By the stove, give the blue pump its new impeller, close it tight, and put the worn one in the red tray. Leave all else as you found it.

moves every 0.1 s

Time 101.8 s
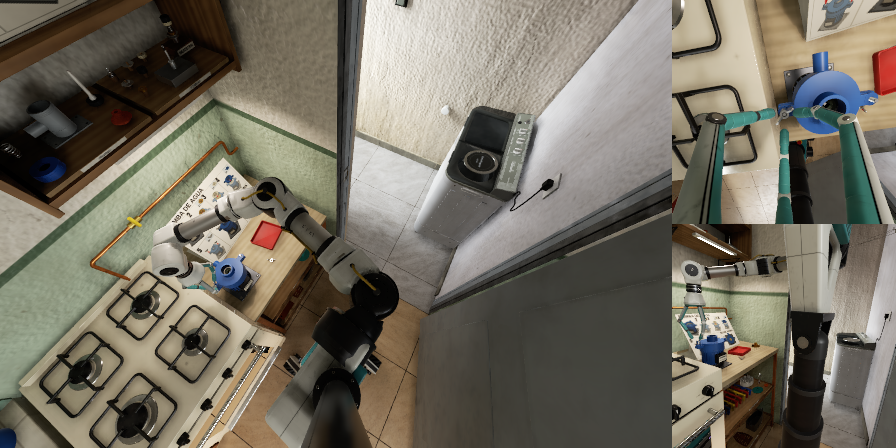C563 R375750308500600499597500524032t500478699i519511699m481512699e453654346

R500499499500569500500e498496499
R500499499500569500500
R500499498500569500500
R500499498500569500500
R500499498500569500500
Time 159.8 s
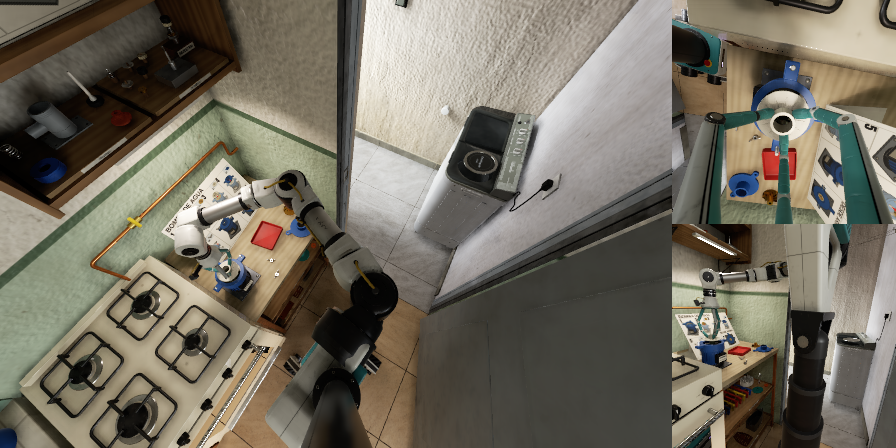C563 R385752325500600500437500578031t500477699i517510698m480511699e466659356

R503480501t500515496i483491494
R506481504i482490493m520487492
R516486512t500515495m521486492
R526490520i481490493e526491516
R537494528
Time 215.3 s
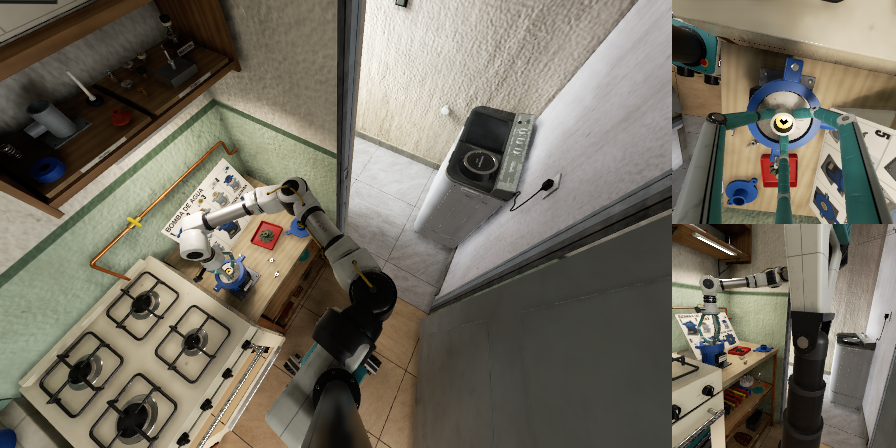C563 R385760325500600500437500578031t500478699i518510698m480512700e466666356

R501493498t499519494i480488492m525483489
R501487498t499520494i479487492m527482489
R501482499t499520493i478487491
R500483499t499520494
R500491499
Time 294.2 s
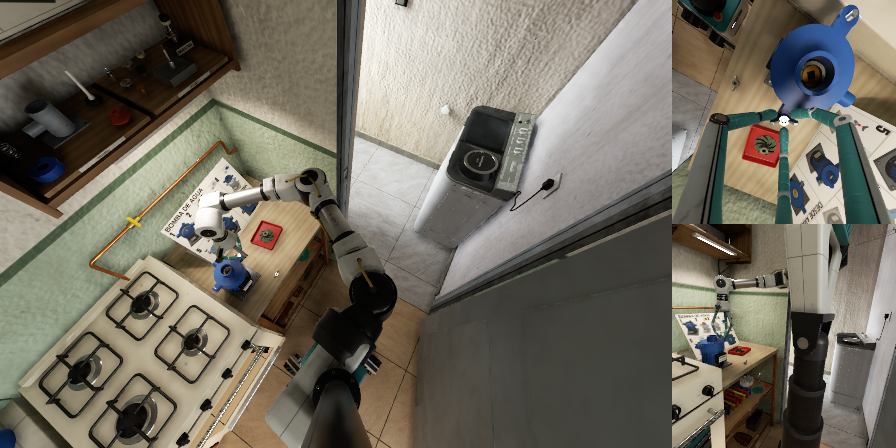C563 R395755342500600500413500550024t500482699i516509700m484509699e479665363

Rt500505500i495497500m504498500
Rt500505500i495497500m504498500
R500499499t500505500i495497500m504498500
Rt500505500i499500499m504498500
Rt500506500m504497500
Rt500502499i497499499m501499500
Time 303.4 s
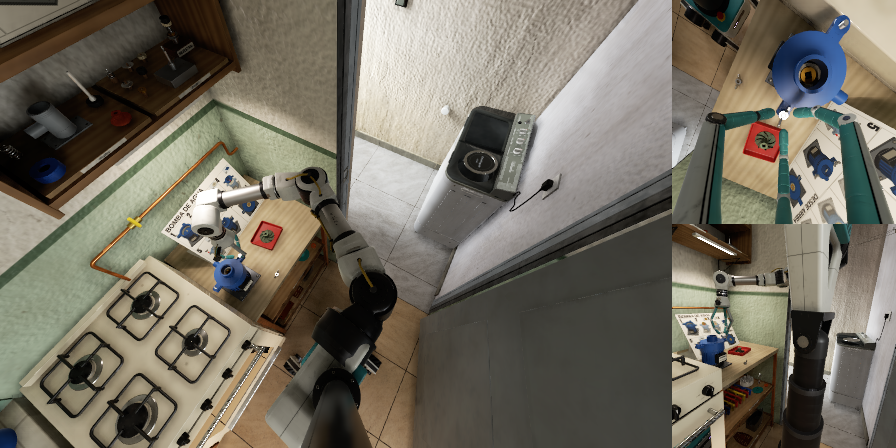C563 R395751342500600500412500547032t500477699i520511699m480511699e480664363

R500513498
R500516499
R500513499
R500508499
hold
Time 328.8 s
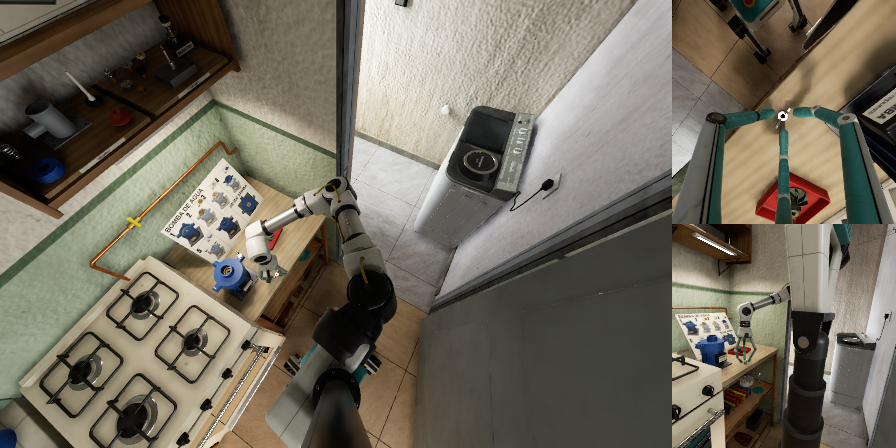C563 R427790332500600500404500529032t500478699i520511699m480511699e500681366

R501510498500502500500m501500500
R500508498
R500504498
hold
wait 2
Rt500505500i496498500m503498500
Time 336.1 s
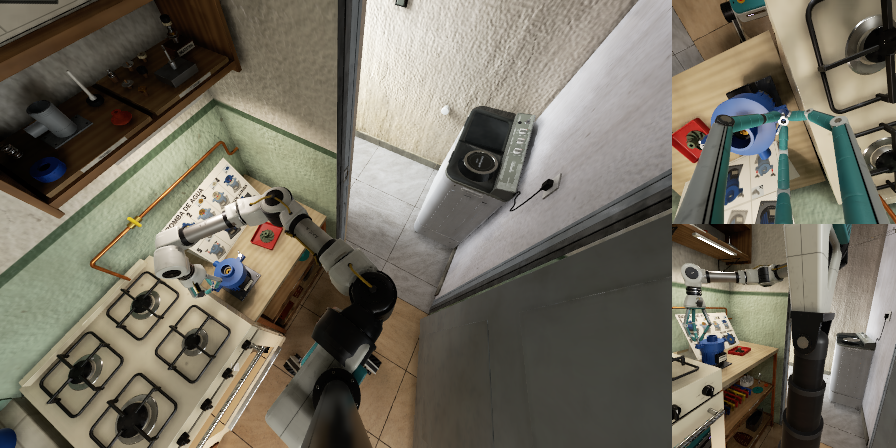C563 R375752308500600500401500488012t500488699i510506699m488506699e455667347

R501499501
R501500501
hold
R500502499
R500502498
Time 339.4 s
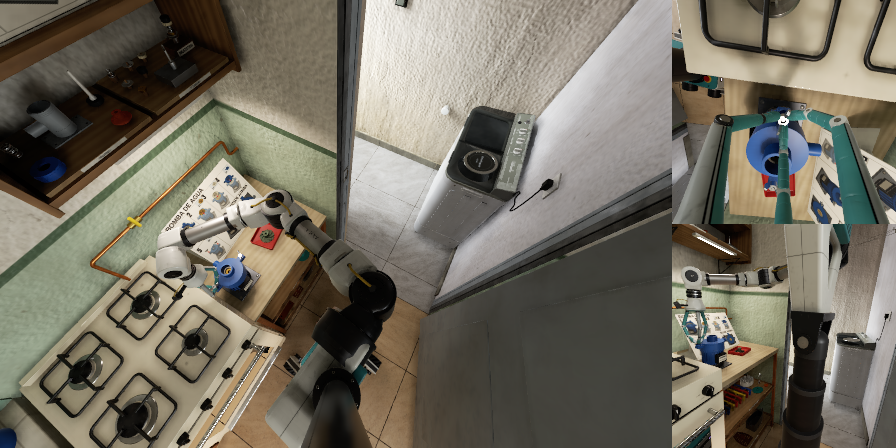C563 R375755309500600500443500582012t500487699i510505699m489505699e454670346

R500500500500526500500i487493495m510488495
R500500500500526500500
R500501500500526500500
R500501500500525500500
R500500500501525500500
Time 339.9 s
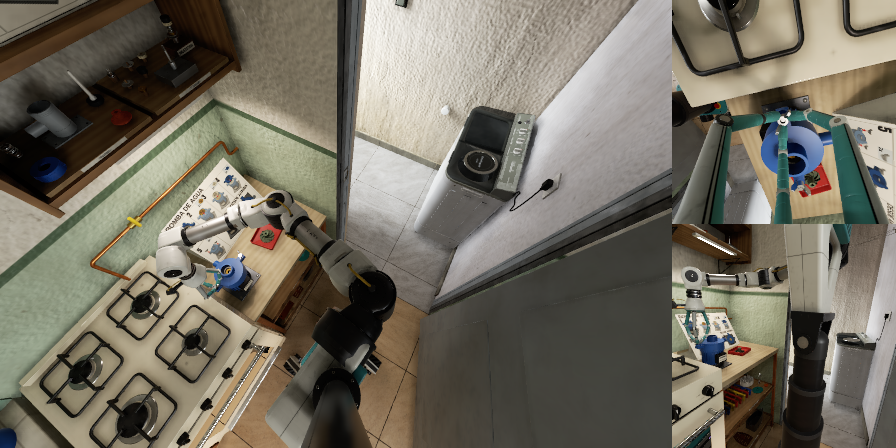C563 R375755309500600500476500597012t500487699i510505699m488504699e455670346

R500500500501525500500
R500500499501525500500
R500500499500526500500
R500500499500526500500
R500500499500526500500
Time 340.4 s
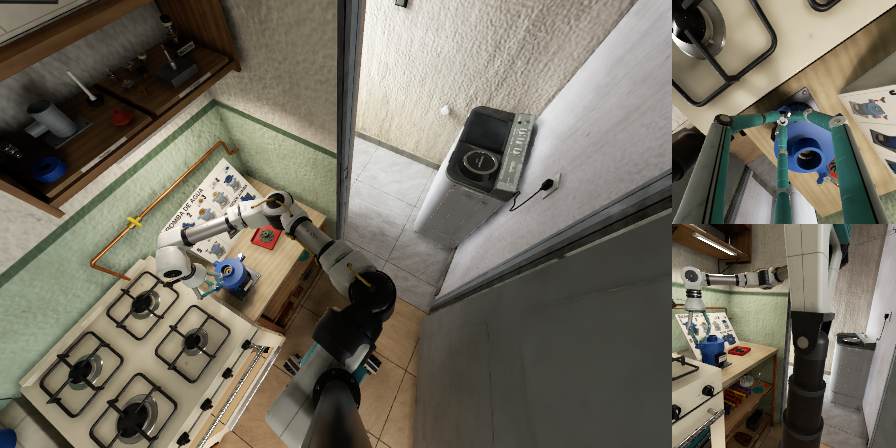C563 R375755309501600500513500599012t500487699i509505699m488504699e455671346

R500500499500525500500
R500500499500525500500i490491496m512490495
R500500499500525500500
R500500499500525500500
R500500499500526500500
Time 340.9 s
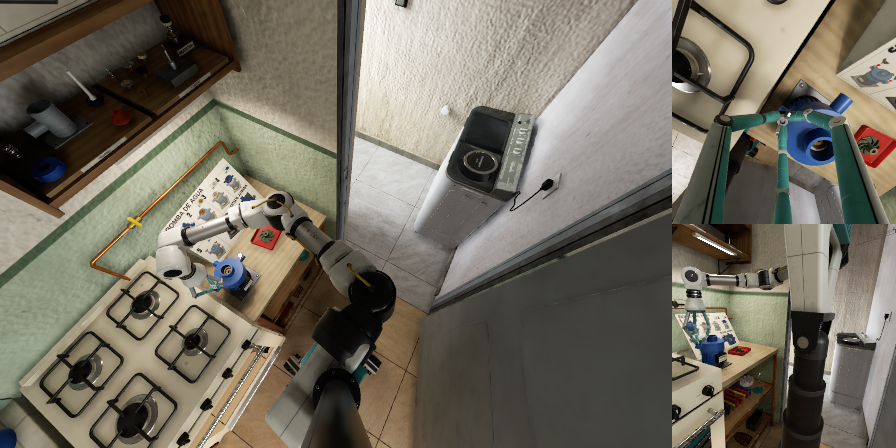C563 R375755309501600500547500588012t500487699i509505699m488504699e455672346

R500500499500526500500
R500500499501526500500
R500500499501525500500
R500500499501525500500
R500500500500525500500
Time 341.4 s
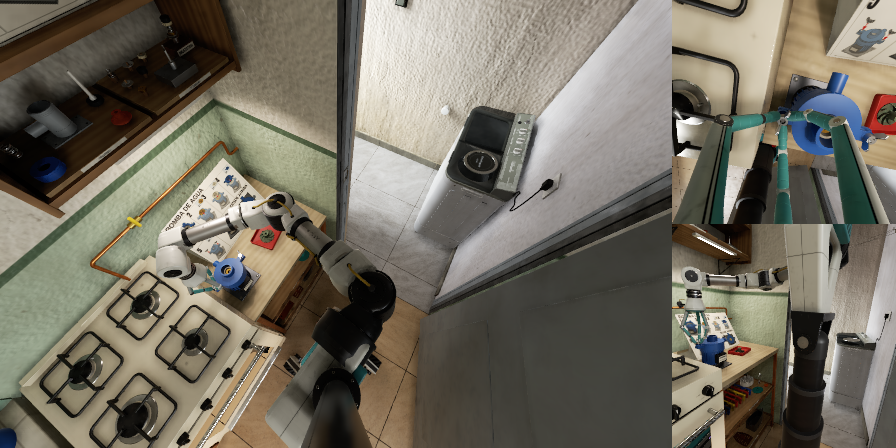C563 R375755309501600500576500566012t500487699i509505699m488504699e455672346

R500500500500525500500t499514496i490491495m513490494
R500500499500525500500
R500500499500525500500
R500500499500526500500
R500501500500526500500
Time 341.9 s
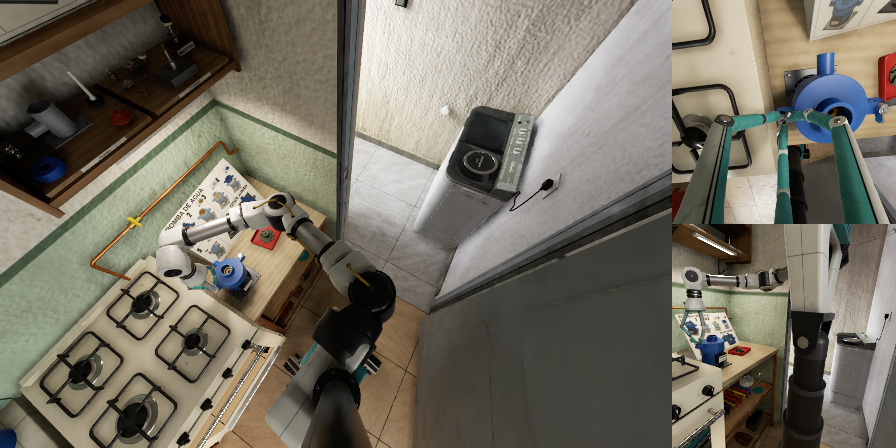C563 R375755309501600499594500534011t500488699i509505699m488505699e455673346

R500500500501526500500
R500500500501525500500
R500500500501525500500
R500500500500525500500
R500500500500526500500
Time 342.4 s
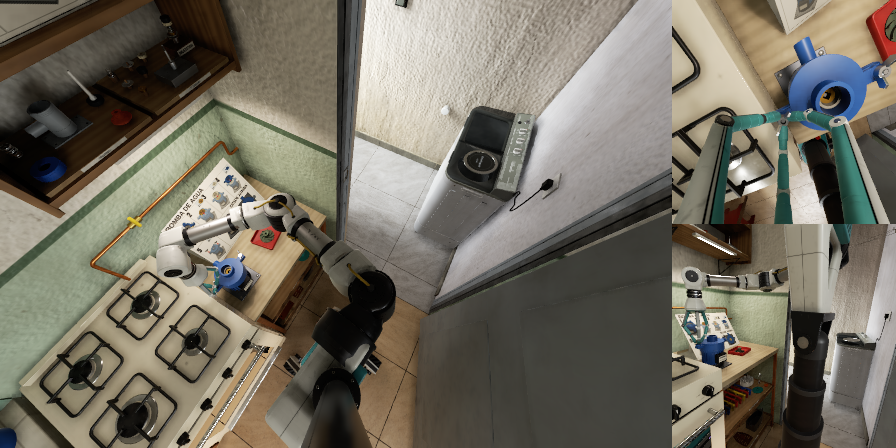C563 R375755309500600499600500499011t500488699i509506699m488505699e455674346

R500500500500526500500
R500500500501526500500
R500500500501525500500
R501500500501525500500
R501500500500525500500
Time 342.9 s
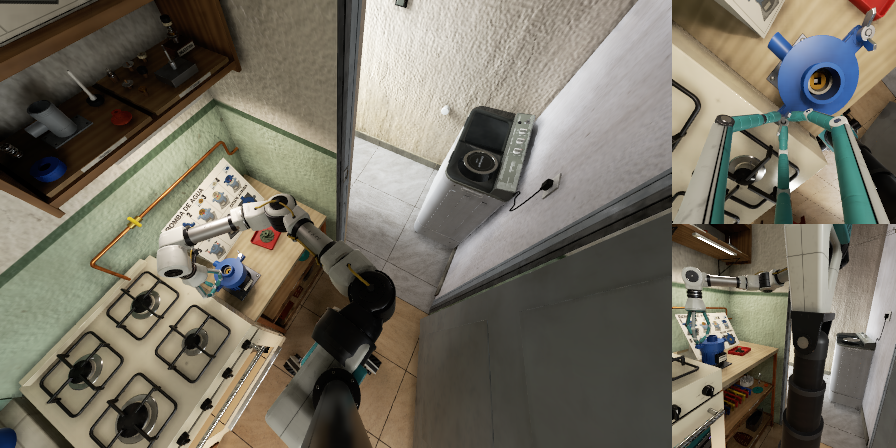C563 R375755309500600499593500463011t500488699i509506699m488506699e456675346

R501500500500525500500
R500500500500525500500
R500500500501526500500
R500500499501526500500
R500500499500526500500
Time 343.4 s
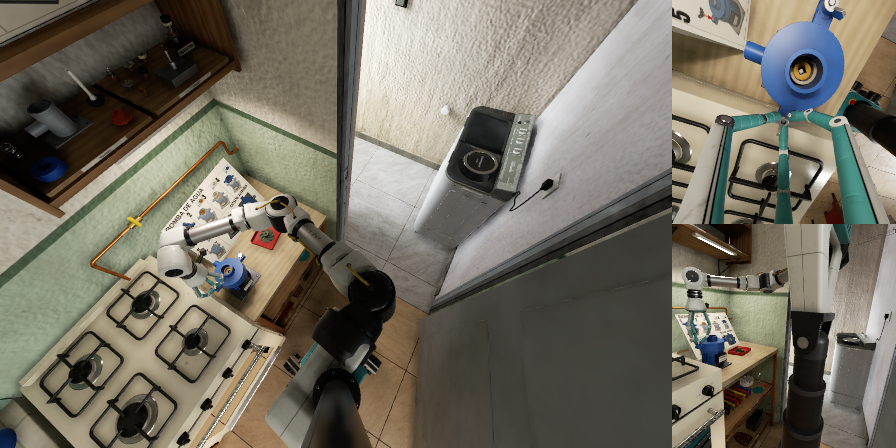C563 R375755309500600500573500432011t500488699i509506699m488506699e456676346

R500500500500525500500
R500500500500525500500
R500499499501525500500
R500499499501525500500
R500500499500525500500
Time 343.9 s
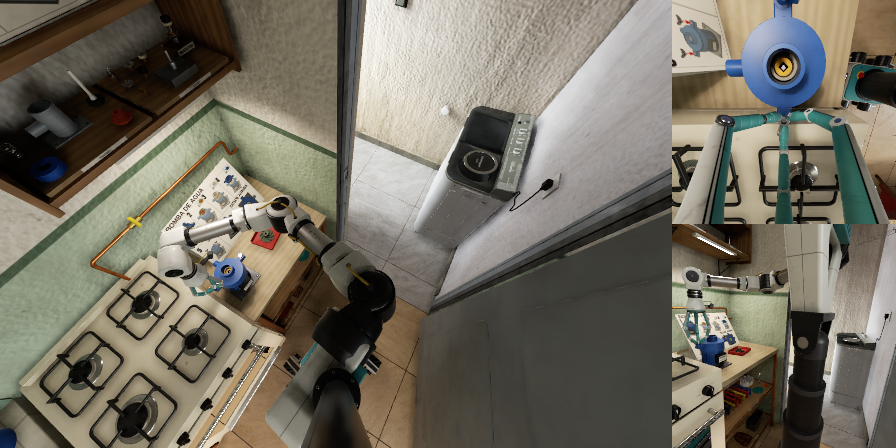C563 R375755309500600500544500410011t500489699i510506699m489506699e457677346

R501500499500526500500
R501500500500526500500
R501500499500526500500e500500500
R501500499500525500500
R501500499500525500500
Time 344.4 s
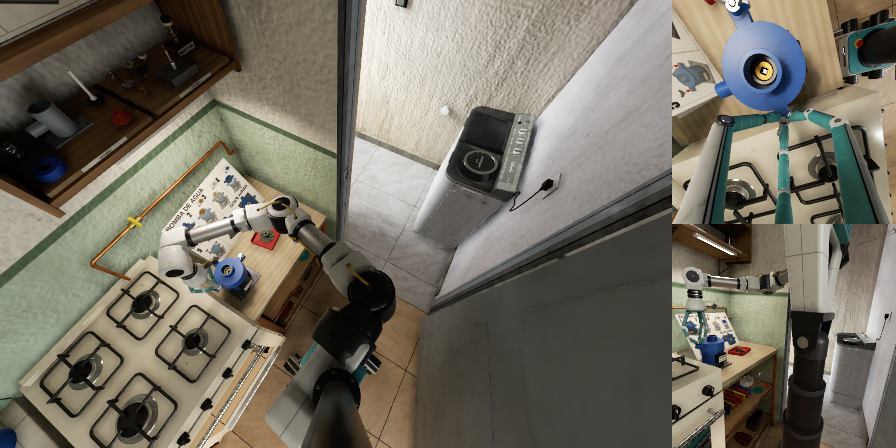C563 R375756309499600499509500400011t500489699i510506699m489506699e457677346

R500500499500525500500
R500500499500525500500
R500500499501525500500
R500500499501525500500
R500499499500526500500
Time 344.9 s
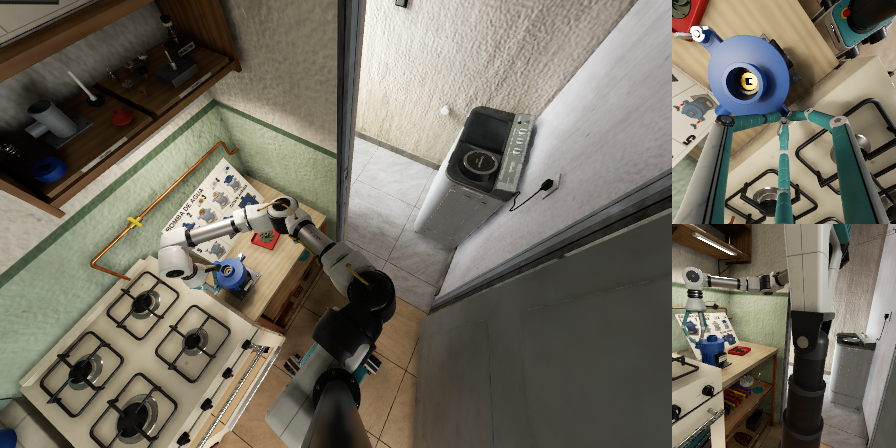C563 R375756309499600500473500404011t500489699i510506699m489507699e457678346

R500499499500526500500
R500499499500526500500
R500499499500525500500
R500500499500525500500
R500500499500525500500
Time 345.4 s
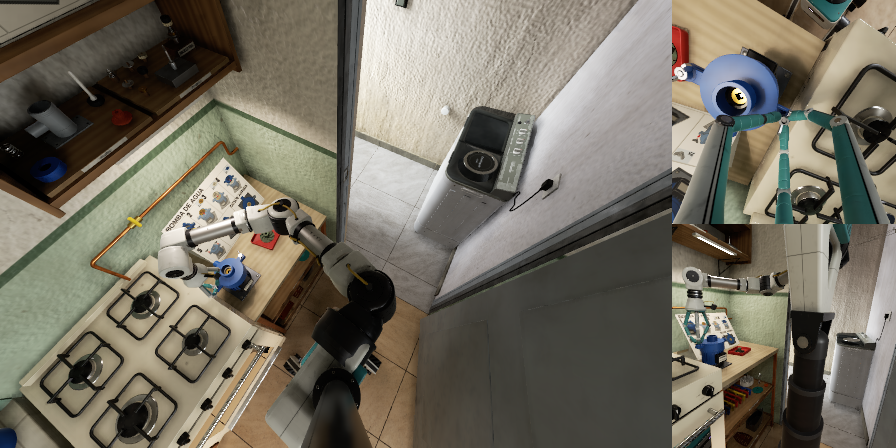C563 R375756309499600500440500420011t500489699i511506699m489507699e457680346

R500499499500524500500
R500499499500517500500
hold
Rt499512496i488492496m510487495
hold
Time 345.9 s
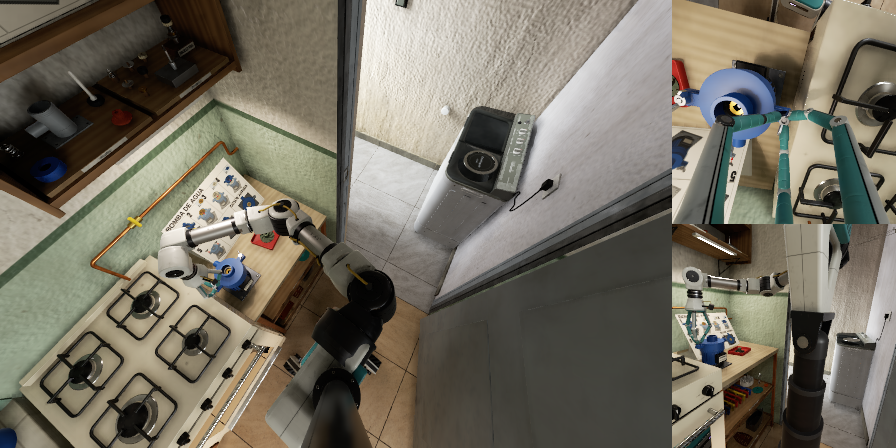C563 R375756309499600500424499435011t500489699i511506699m489506699e457680346

hold
Rt500506498i494496498m505493498
Rt500501500i500499500m501500500
Rt500499500i501500500m499501500
Rt500498500i502500500m499501500
Rt500498500i502500500m498500500
Rt500497500i502501500m497501500
Rt500493500i507504499m492503500
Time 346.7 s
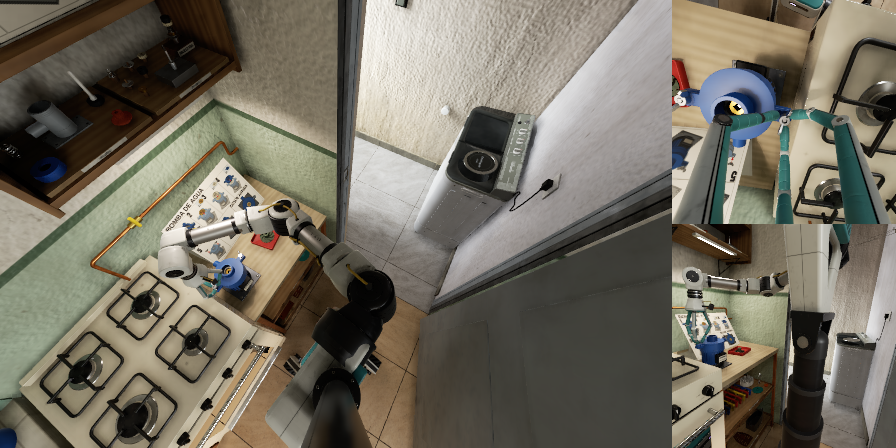C563 R375756309499600500424499435019t500484699i514508700m487509699e457680345

Rt500493500m490504500
Rm494502500
Rt500498500i501501500m499500500
R500496498
R500490498500498500500
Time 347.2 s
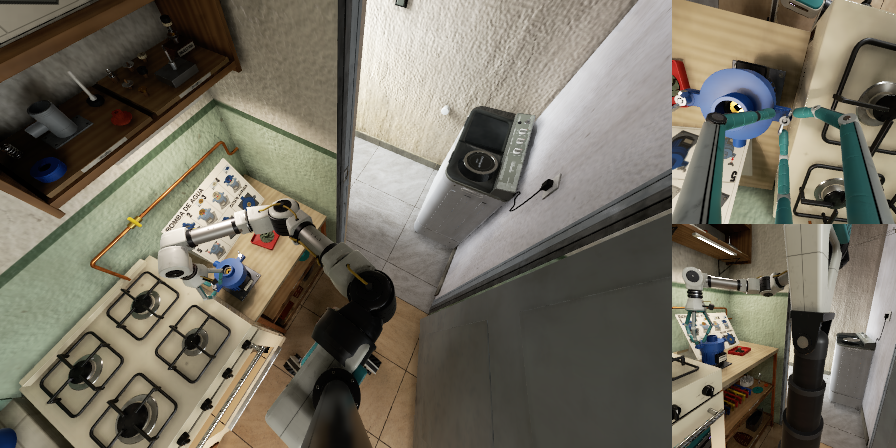C563 R376755309499600500424499435032t500478699i520511699m480511699e457680345

R500484498500496500500
R499481499501494500500
R499483499501483500500
R500489498500463500500
R500495498500446499500
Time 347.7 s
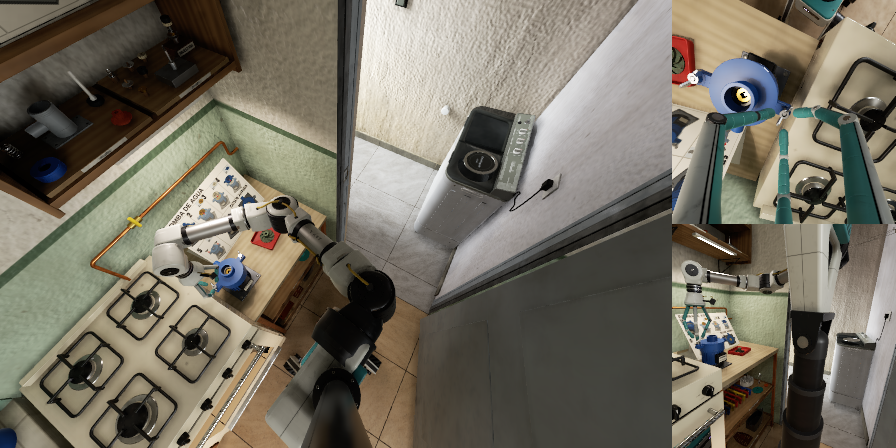C563 R375750309499600500444500417032t500478699i520512699m480511699e457677346

R501498499500435500500
R500499499500432500500
R501500499500431500500
R500499499500431500500
R500499499500430500500
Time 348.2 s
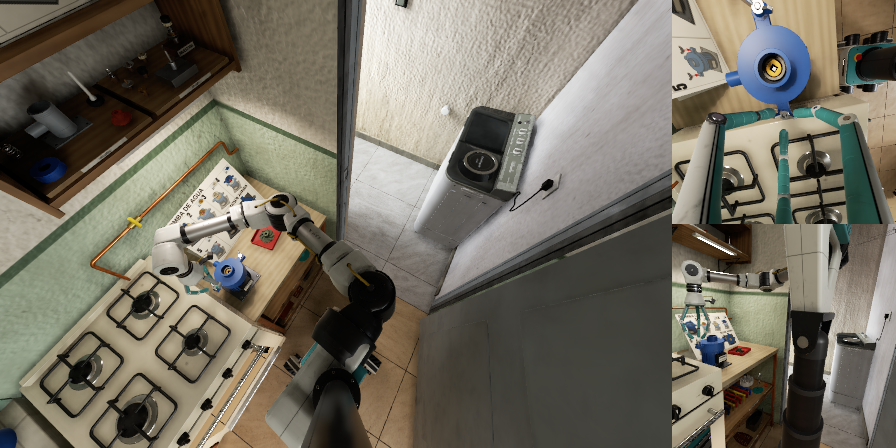C563 R375750309500600499537500407032t500478699i520512699m480511699e456674346

R500499498500430500500
R500499498500430500500
R500499498500430501500
R501499499500430501500
R501499499500431500500
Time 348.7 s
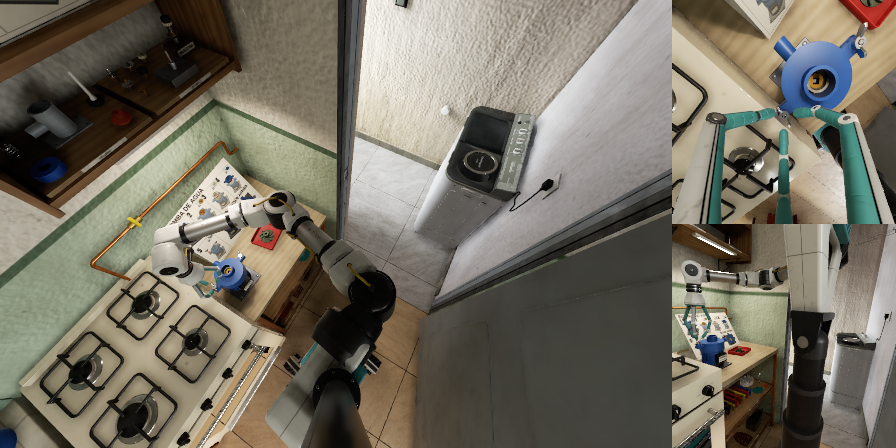C563 R375750309500600499598500481032t500478699i520512699m480511699e456671347

R501499499500431500500
R500500498500431500500
R500499498500430500500
R500499498500430500500
R500499498500430501500
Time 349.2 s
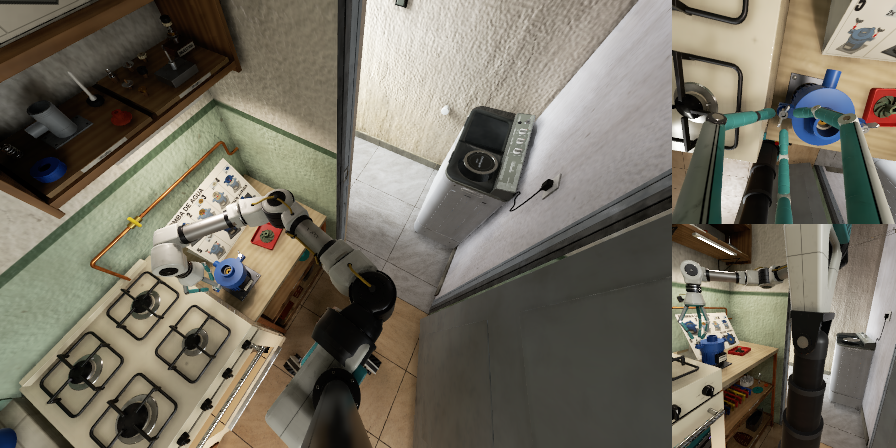C563 R375750308501600500569500572032t500478699i520512699m480511699e455669347

R500499498500430501500
R501499499500430500500
R501499499500431500500
R500499499500431500500
R500499498500430500500
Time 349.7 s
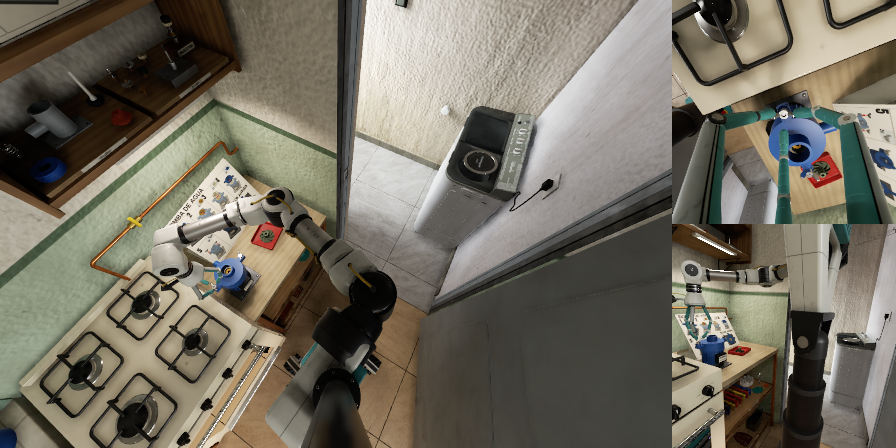C563 R376750309500600500477500597032t500478699i520512699m480511699e455668347

R500499498500430500500
R501499498500430500500
R500498498500431500500
R500498499500440500500
R500499499500458500500
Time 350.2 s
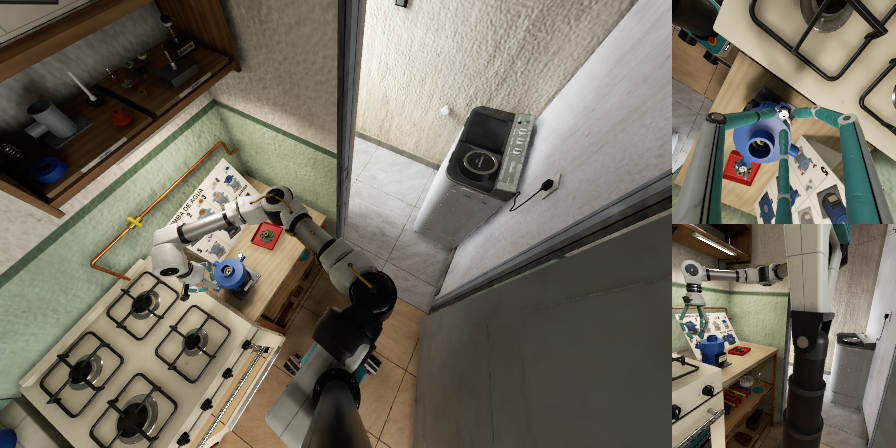C563 R376749309500600500407500538032t500478699i520512699m480511699e455666347

R500503499500476500500
R500508499
R500513499
R500516499
R500513499
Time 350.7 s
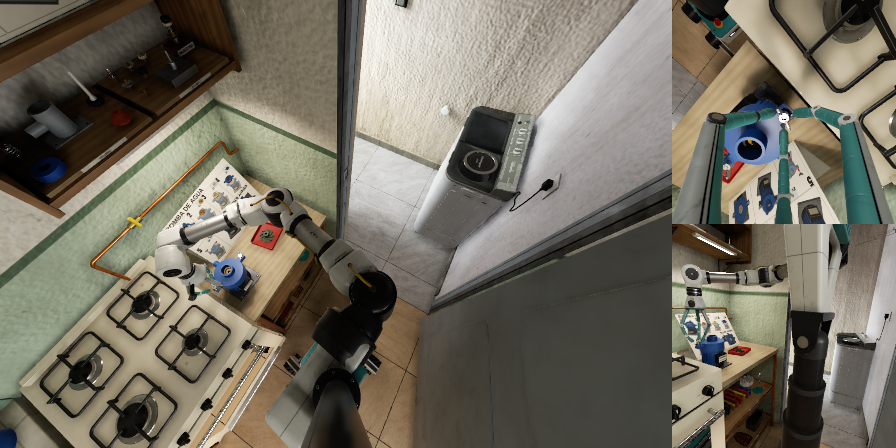C563 R375754309500600500403500524032t500478699i520512699m480511699e455668347

hold
R501503498
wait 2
R500499499
Rt500502500i499499500m502499500
Rt500504500i497498500m504498500
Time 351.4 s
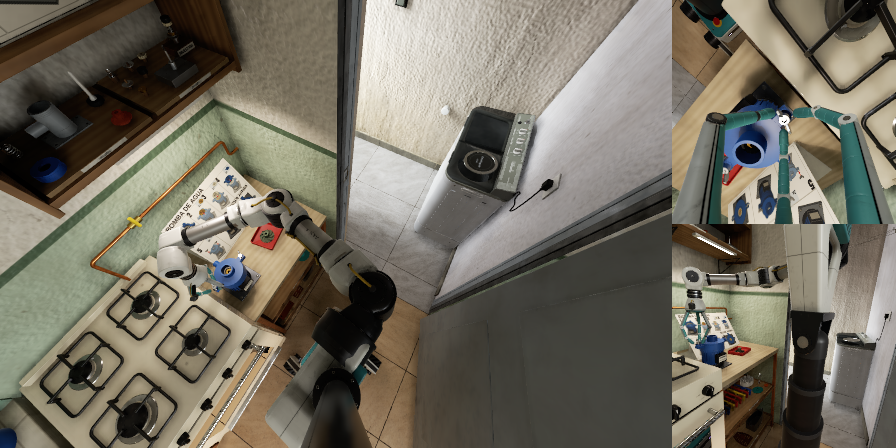C563 R376756309500600500403500525032t500478699i519511699m480511699e455669347

hold
Rt500504500i497498500m503498500
Rt500504500i497498500m503498500
Rt500504500i497498500m503498500
Rt500504500i497498500m503498500
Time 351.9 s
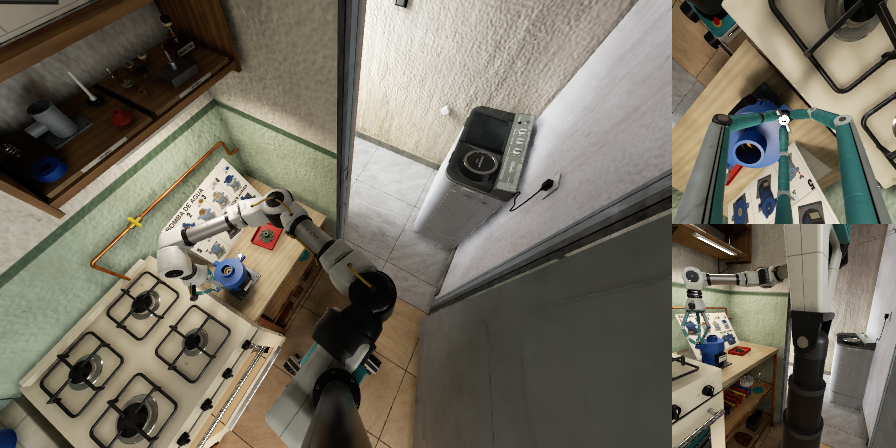C563 R376756309500600500403500525019t500485699i514508699m486508699e455669347

Rt500504500i497498500m503498500
Rt500499500i497498500m503498500
Ri497498501m504499501
Ri501501500m504499500
Rm505498500
Rt500502499i495498498m504498498
Rt500507498i489494497m509496496
Rt500506499i491495498
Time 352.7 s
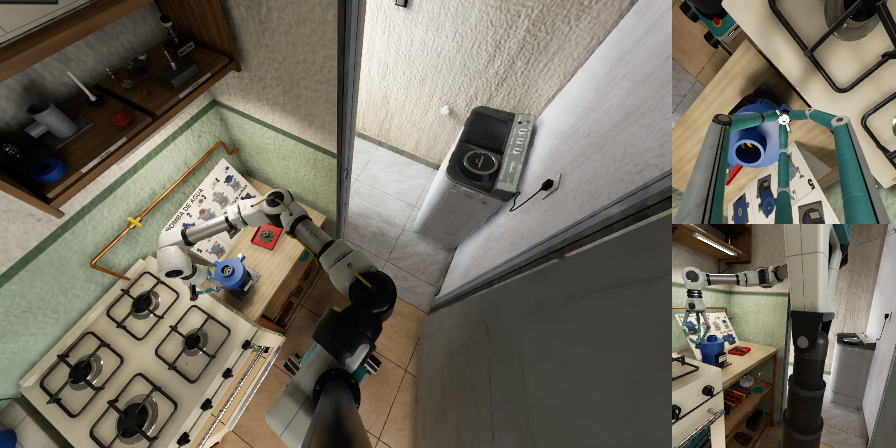C563 R375756309500600500403500525013t500486699i511507699m490505699e455669346

Rt500505499i491495498m509496497
Rt500506498i490494496m510495496
R500499498500511500500t500507497i488493495m512494495
R500499498500532500500
R500499498500551500500
R500499498501562500500m511493496
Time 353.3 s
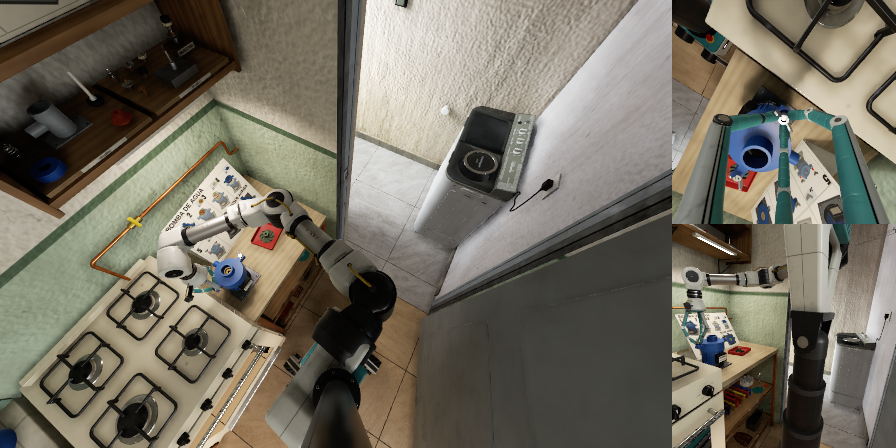C563 R375756309500600500414500550012t500486699i511506699m491506699e455669346

R500499498501566500500
R500499498500568500500
R500499498500568500500t500509498i486495495m513492495
R500499498500568500500t500510497i485494494m514491494
R499499498500568500500t500511496i483493493m516490493
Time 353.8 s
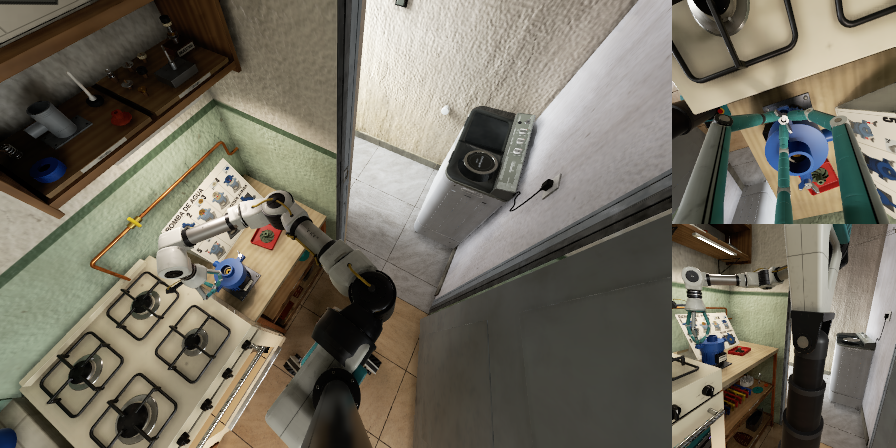C563 R375756308501600500491500600012t500487699i511506699m490505699e455671346

R499499499500568500500t500509497i485493494m514491494
R499499499500568500500t500510497i484492494m515490494
R500499499501568500500
R499499499501568500500
R499499499501568500500m517490493
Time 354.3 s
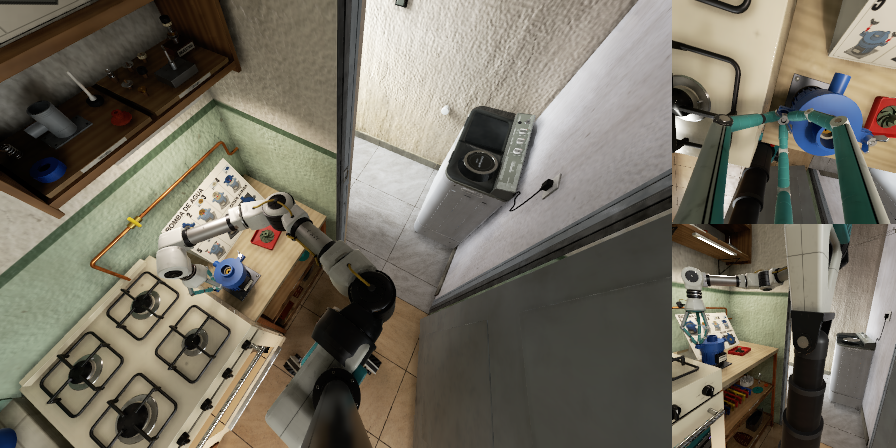C563 R375756308501600500577500563012t500487699i510507699m489505700e455673346

R499499499500568500500
R500499500500568500500
R500499500500568500500
R500499500501568500500i482492493
R500499500501568500500
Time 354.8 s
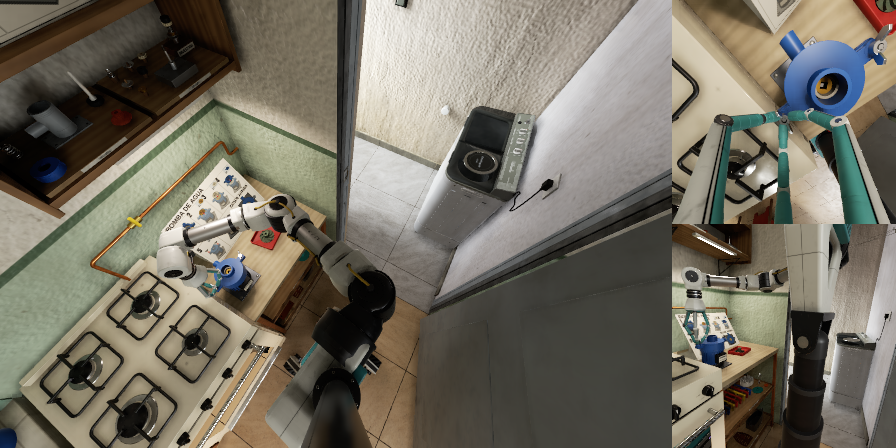C563 R375756308500600499596500472012t500488698i511507699m489505700e456675346

R500499499501568500500
R501499499500568500500
R501499500500568500500
R501499500500568500500t500505498i487494495m513494495
R501499499500568500500m513495495
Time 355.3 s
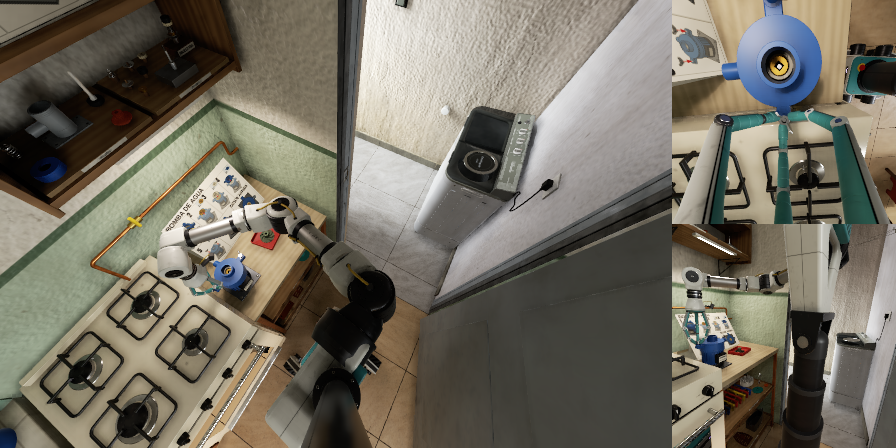C563 R375756309499600499531500405012t500488698i510507699m489505700e457678346

R501499499500568500500t500506498i486493494m515493494
R501499500500568500500t499508498i484493494m516492494
R501499499500568499500t499509497i482492493m517490493
R501499499500568499500
R501499499500556499500
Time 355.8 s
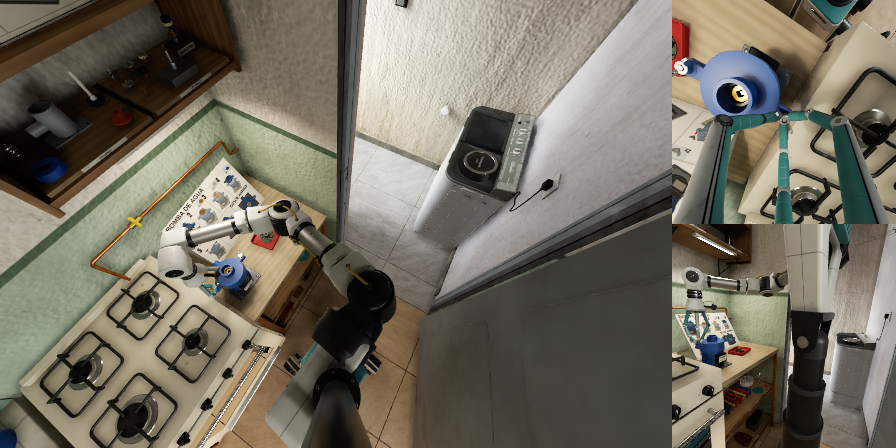C563 R375756309500600500439500421012t500488698i511507699m490505700e457681345

R501499499500535500500
Rt499504499i487494495m513494495
R501499498501505500500
Rt499505499i486494495m514493495
Rt499507498i484493494m516492494
